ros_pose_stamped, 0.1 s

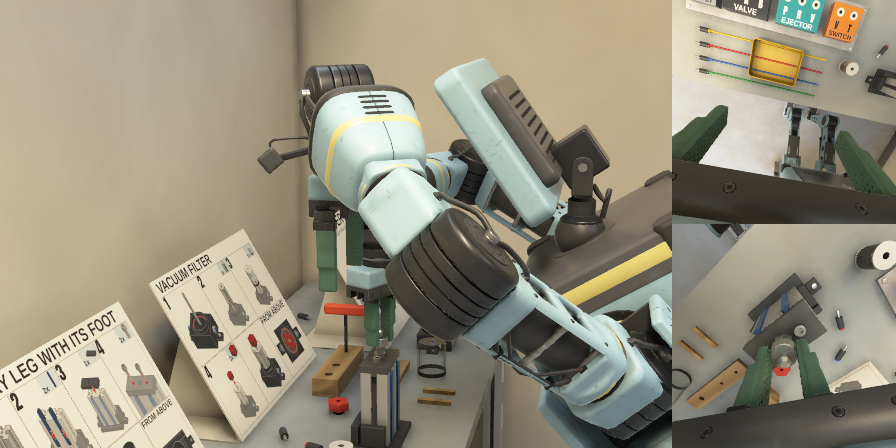R 448 -91 178, 1 0 -100, 45 89 0, 25. L 410 264 385, 0 -1 -100, 0 -100 1, 110. Base. Camera 110 1341 679, 27 -94 -21, -96 -27 -2
right_pose: {position: {x: 0.4477, y: -0.0915, z: 0.1782}, orientation: {x: 0.231, y: 0.973, z: 0.001, w: 0.005}}
right_gripper: {position: 0.0253}
left_pose: {position: {x: 0.4102, y: 0.2641, z: 0.3854}, orientation: {x: 1.000, y: 0.000, z: 0.000, w: 0.003}}
left_gripper: {position: 0.1100}
base: {forward: 0.0000, left: 0.0000, turn_left: 0.000}

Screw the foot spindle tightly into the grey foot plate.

right_pose: {position: {x: 0.4489, y: -0.0930, z: 0.1782}, orientation: {x: 0.467, y: 0.884, z: 0.003, w: 0.007}}
right_gripper: {position: 0.0000}
left_pose: {position: {x: 0.4104, y: 0.2635, z: 0.3854}, orientation: {x: 1.000, y: 0.000, z: 0.000, w: 0.003}}
base: {forward: -0.0001, left: -0.0002, turn_left: 0.000}
